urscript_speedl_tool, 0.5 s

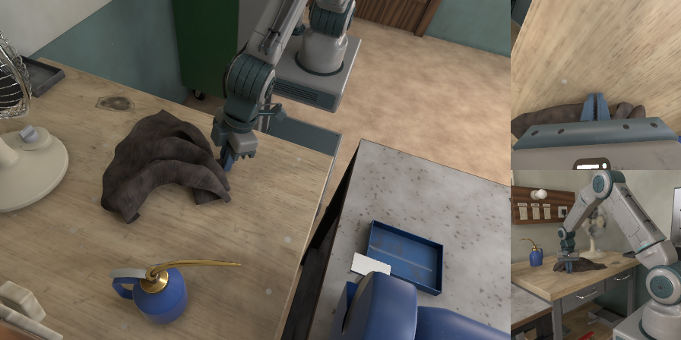R -21 576 452, -19 98 -9, 45 0 -89, 4. Camera 590, 6 79 60, 100 -8 0

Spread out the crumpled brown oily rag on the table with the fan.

speedl(in_tool([0.021, -0.004, -0.038, 0.00, 0.00, 0.00]), a=5)
rq_move(244)
